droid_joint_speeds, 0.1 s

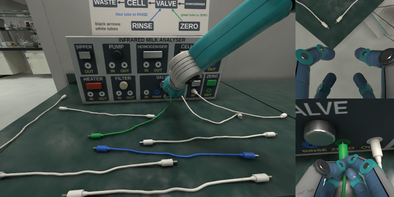R joints 94 28 -119 81 -143 48 71, 645 -143 60, 75 -5 -65, -51 -67 -53, 0, tips 0 -2 121, 6 0 124, 0 8 122, -9 0 122. L joints 95 87 -61 125 -61 100 -26, 330 299 339, 0 0 -100, 0 -100 0, 40, tips 0 27 123, 27 0 123, 0 -27 123, -27 0 123. Torso joints 427. Base. Head -5 26. Camera 169 -7 270, 90 -7 -44, -8 -100 0

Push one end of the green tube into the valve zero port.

[0.00, -0.04, 0.01, -0.07, 0.04, -0.02, -0.04, 1.00, 0.000, 0.000, 0.000, 0.000, 0.000, 0.000, 0.000, 0.000, 0.000, 0.000, 0.000, 0.000, 0.00, 0.00, 0.00, 0.00, 0.00, 0.00, 0.00, 0.68, 0.000, 0.000, 0.000, 0.000, 0.000, 0.000, 0.000, 0.000, 0.000, 0.000, 0.000, 0.000, 0.000, 0.000, 0.000, 0.00, 0.00, 0.00]
